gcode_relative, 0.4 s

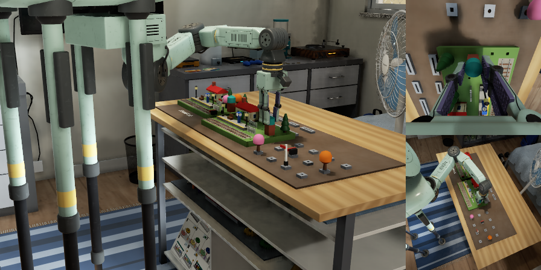R 546 -227 85, 0 0 -100, -95 30 0, 30. Base. Camera -673 -1133 478, 68 67 -29, 70 -71 0

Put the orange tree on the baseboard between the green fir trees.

G91 G1 X0.0 Y0.0 Z0.0 A0.0 B0.0 C0.0 S45.3
